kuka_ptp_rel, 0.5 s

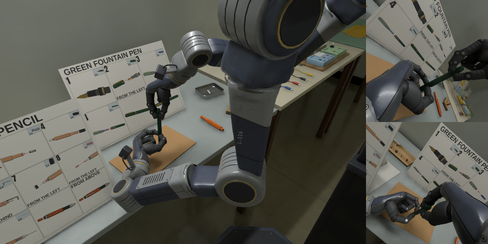R joints -17 37 -54 84 5 -84 62, 410 163 176, -9 11 -99, 98 20 -7, 3, tips 15 37 124, 24 54 125, 7 57 125, -10 40 58, -21 40 52. L joints 74 3 -42 54 94 -85 -27, 408 158 98, 3 -100 5, -99 -3 11, 0, tips 18 -35 106, 19 -55 108, 6 -45 63, -10 -43 57, -20 -38 54. Torso joints 674. Base. Camera -101 520 611, 60 -53 -60, -66 -75 0

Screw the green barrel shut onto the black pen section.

R: PTP_REL {A1 -21.30, A2 12.04, A3 15.10, A4 -25.56, A5 -2.86, A6 -23.54, A7 42.75}
R: GRIP(0.0)
R: SET_ring({ring_x 0.1, ring_y 0.8, ring_z -1.1})
R: SET_little({little_x -0.3, little_y 1.0, little_z -0.8})
L: PTP_REL {A1 0.08, A2 -0.16, A3 0.05, A4 0.24, A5 -0.19, A6 -0.02, A7 0.09}
L: GRIP(0.0)
